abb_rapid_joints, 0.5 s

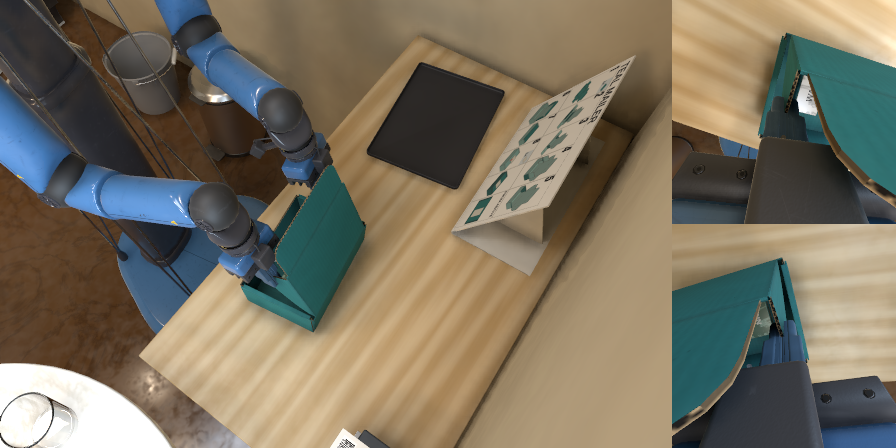R joints -7 1 108 -2 -93 12, 499 -174 978, 29 -1 -96, -10 -99 -2, 2. L joints -27 8 100 -8 -92 30, 502 35 977, 29 0 -96, 7 -100 2, 2. Torso joints 819. Base. Camera 814 -454 1912, -24 41 -88, 90 44 -4
T_ROB_R: MoveAbsJ [-6.9,1.3,108.0,-2.4,-92.5,12.3], vmax, fine, tool0;
T_ROB_R: g_MoveTo 2.3;
T_ROB_L: MoveAbsJ [-26.8,7.9,99.8,-7.6,-92.3,29.8], vmax, fine, tool0;
T_ROB_L: g_MoveTo 2.2;
Set_torso [819.1];
Set_base [0.0,0.0,0.0];

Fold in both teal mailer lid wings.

T_ROB_R: MoveAbsJ [-7.5,-3.1,110.2,-3.2,-85.5,13.0], vmax, fine, tool0;
T_ROB_R: g_MoveTo 3.4;
T_ROB_L: MoveAbsJ [-28.5,3.8,101.7,-10.1,-86.0,31.6], vmax, fine, tool0;
T_ROB_L: g_MoveTo 3.1;
Set_base [0.1,0.0,0.0];
